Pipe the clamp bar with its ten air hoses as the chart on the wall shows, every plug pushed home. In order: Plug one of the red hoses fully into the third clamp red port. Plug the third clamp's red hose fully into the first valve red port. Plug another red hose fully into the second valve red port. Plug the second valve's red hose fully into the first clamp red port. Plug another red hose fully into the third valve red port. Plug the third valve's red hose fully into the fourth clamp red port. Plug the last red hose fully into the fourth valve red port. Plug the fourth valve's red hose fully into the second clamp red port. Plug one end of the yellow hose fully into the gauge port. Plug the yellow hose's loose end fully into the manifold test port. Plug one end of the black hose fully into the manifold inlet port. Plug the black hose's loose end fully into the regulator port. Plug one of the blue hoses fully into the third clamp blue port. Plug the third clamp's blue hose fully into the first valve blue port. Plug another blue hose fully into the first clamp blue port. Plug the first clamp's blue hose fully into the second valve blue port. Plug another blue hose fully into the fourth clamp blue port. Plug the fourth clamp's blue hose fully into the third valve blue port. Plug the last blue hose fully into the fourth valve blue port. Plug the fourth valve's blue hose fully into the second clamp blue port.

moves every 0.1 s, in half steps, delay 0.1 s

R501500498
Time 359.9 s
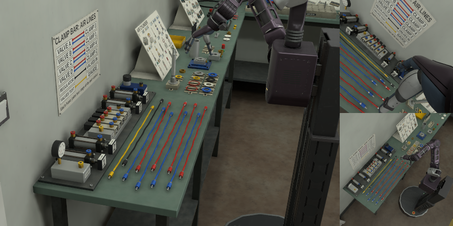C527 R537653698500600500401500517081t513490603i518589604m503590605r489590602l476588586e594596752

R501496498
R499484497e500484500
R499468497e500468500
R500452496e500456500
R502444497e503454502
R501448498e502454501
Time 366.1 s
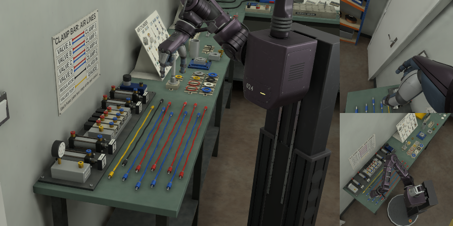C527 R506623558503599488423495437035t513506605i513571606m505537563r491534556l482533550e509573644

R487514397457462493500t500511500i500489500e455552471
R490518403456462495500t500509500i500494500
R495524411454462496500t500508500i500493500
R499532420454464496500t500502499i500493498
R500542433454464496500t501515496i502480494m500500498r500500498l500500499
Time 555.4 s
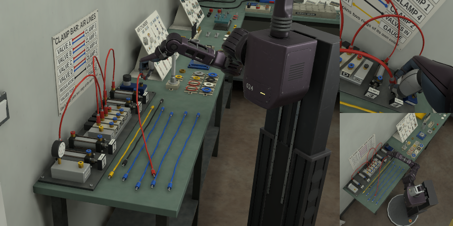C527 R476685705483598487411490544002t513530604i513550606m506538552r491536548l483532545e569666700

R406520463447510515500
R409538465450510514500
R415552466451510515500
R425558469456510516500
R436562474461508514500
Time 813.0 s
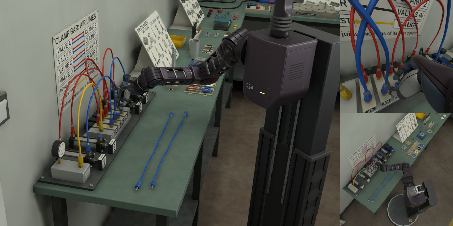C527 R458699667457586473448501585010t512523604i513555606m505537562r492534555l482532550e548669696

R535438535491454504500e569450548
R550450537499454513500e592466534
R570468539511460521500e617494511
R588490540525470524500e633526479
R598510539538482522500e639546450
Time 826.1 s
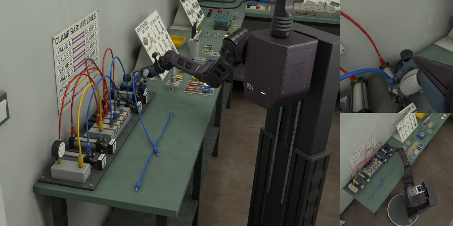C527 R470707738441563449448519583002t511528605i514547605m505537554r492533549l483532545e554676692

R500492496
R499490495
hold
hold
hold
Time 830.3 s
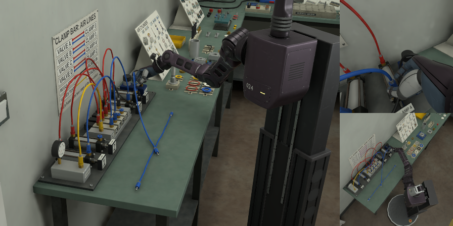C527 R470707738448573456445511583012t513523605i512559606m506536562r492533555l482532550e556675693

R496486495530494485500i500498500
R496488495530494485500i500497499
R498490496520496491500
hold
Ri500499500
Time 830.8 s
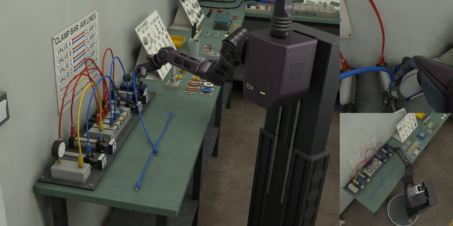C527 R470705738459586471442500582009t513524604i513554605m505537562r492533555l482532550e558674694

hold
hold
R499494495t500504500i501496500
R499488495
Rt500505500i501496500
Rt500504500i500496500
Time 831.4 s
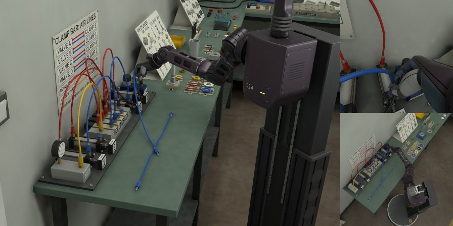C527 R470703738459586471442500581004t513527605i514550605m505537562r492533555l482532550e558674694

R499500497t500503499i500497499
R499502497t501517494i502485494m500500499r500501499l500501499
R499504497t503528487i505474486m500500497r500500497l501500498
R501508498t505534481i507470481
R501512498t505534480i507469479m500500497r500500498l501500498
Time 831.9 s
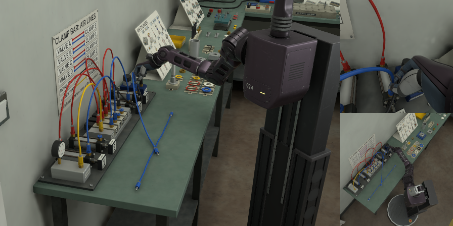C527 R470704738458586471442499581000t513531604i514546604m506537560r492533553l482533548e558674694

R501516498t505533481i507470480m500500497r500500498l501500498
R501522498t504531483i506471482r500500498
R501526498t504530484i506472483m500500497r500500498l500500498
R501530498t503527486i505474485r500500498l500500498
R501534498t503525488i505476487m500500498r500500498
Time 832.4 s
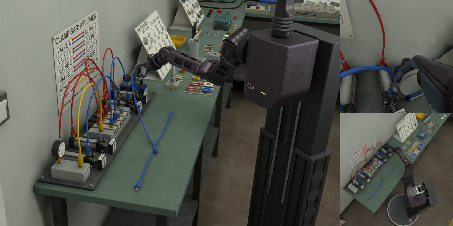C527 R470705738457586471442498581000t513531604i514546604m506537556r492533550l483533545e557674694

R501538498t502524489i504477488m500500498r499501498l500501498
R498534499t502523490i504478489
R498536499m500501498
Rr500501499l500501499
Rt502524489i504477488
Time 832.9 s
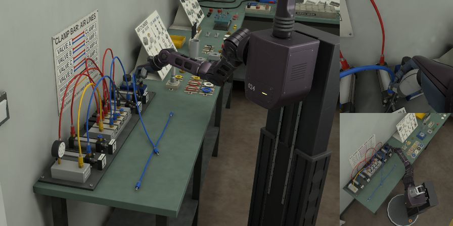C527 R470706738457586471442498581000t514531604i514546604m506538553r492535548l482534543e557675693

R498532499t502526488i504476487r500501499
R498520496t503527487i505475486r500501499l500501500
R498508496
R497498498i505474486
R498492496
Ri505476487r500501500
R500494496t503525488i505477488
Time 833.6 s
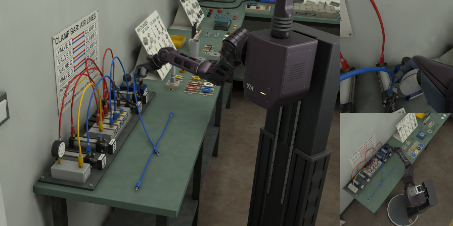C527 R470705738459586471442500582000t513530604i514546605m506538553r492536547l482535543e558674694

Rt502522491i504480491
Rt502518493i503485493
Rt501510497i502492497
R499496497t501508498i501495498
Rt501507499i501496499m500500501r500499501l500499501
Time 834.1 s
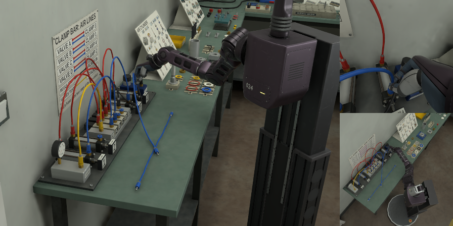C527 R470705738459586471442500582000t513530604i514546605m506538553r492536547l482535543e558674694

Rt500504499i500499499m500499502r500499502l500499502
R501496498t500498499i499504500m500499503r500499503l500499503
R509490505t500494500i499508500m500499508r500498506l501498505
R518484509i499509501r500499503
R534482509t500495500i499508500l500499503
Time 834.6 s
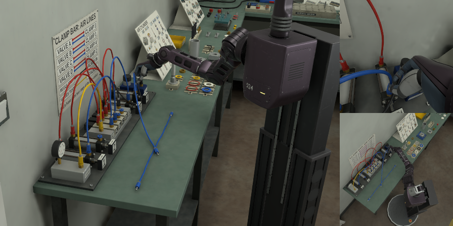C527 R472703739459586471442500581007t512525605i513553605m506536560r492534553l482533548e559674695

R555482502t500498500i499506500r500500502
R579480484m499500501l500500501
R600478464
R606482442m500500501r500500502
R598488421i499500500l500500501
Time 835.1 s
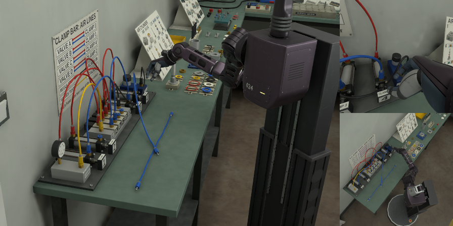C527 R492698734459586472442499582012t512523605i513558605m505536562r492534555l482533550e578677690

R581496404i500498500
R564500392498498499500i500497500
R550506381495498497500e576506450
R536510377488496493500e564492466
R519514381475494483500e543470507
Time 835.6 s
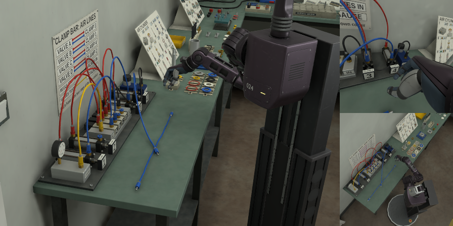C527 R508698707461587469442502581011t512523605i512556605m506536562r492534556l482533550e599681677

R504516391464492474500e517448550
R495518399458490468500e493436575
R492520404456488465500e470440578
R486520403457484463500e446438582
R479522402457484463500e426446577
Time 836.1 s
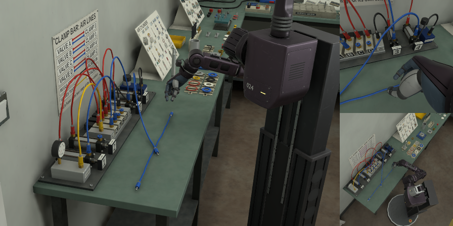C527 R508702681486578439441543568010t512523605i512555605m506536562r492534556l482533550e596667692

R474524399459482459500e404452568
R470526398462480459500e389470550
R465526398466476459500e370472539
R462526396471476459500e355470528
R461526398478476459500e344468512
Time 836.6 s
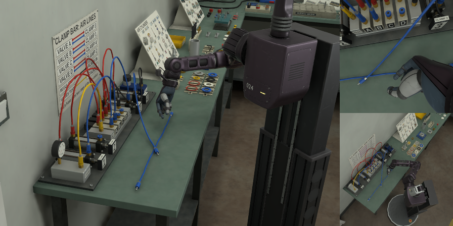C527 R502708655523553419454580539010t512523605i512555605m506536562r492534556l482533550e566658705

R461526402485476463500e339466493
R461524414493480465500e345460480
R463522425500484469500e363470465
R467518438505490473500e389488455
R469514447511494474500e417510448
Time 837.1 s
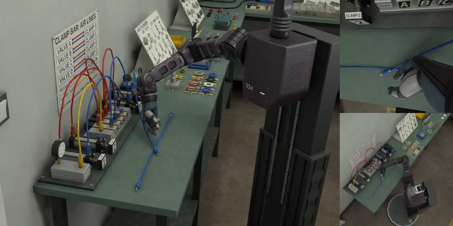C527 R493713635550537422474593527010t512523605i512555605m506536562r492534556l482533550e531652699

R474512454517498475500e437526446
R480510460518502478500e449528449
R485510466520506477500e455516455
R489508472522508478500e452496460
R491506476524512479500e450480466
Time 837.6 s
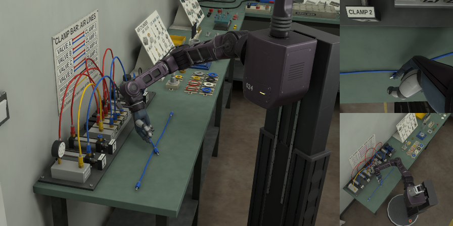C527 R489716625556537426495591542010t512523605i512555605m506536562r492534556l482533550e518656687

R492504482525516478500e455470471
R495504488526520476500e457470470
R500504493527522474500e462470470
R503504495530526473500e465470472
R505502496531530472500e468472472
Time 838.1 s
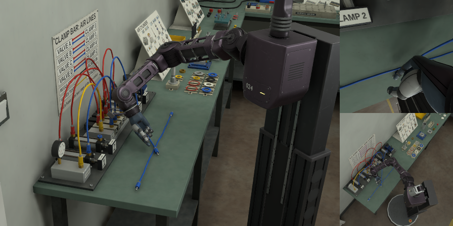C527 R487718622552543426523577560010t512523605i512555605m506536562r492534556l482533550e507649679

R508502502532536470500e474470477
R511502504532538470500e479476481
R514502508533542468500e487480487
R515502509531544467500e490486489
R516500512528546468500e497492498
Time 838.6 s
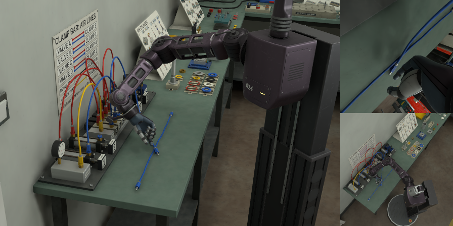C527 R489718624538551423562548562010t512523605i512555605m506536562r492534556l482533550e502643674

R518502513528548468500
R520502514527550470500
R521504515527550470500
R520504514524546472500
R516504512520542477500
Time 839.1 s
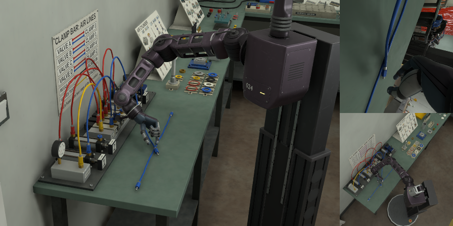C527 R493720628520562424592514536010t512523605i512555605m506536562r492534556l482533550e504643678

R514508508516534481500
R510512506512524488500
R505512503506512494500
hold
R501500498
